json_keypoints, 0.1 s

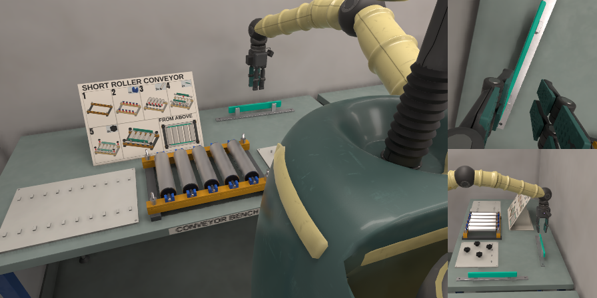R 1002 -233 150, -1 0 -100, -100 0 1, 34. Base. Camera -157 282 659, 79 -24 -56, -31 -95 -2
{"arm": {"points": [1002.9, -234.0, 270.3, 1029.2, -233.4, 150.1, 974.8, -233.6, 150.4]}, "base": [0.0, 0.0, 0.000]}

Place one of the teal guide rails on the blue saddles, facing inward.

{"arm": {"points": [1014.1, -237.0, 220.9, 1041.0, -238.9, 100.9, 986.8, -235.1, 101.0]}, "base": [0.1, 0.0, 0.000]}
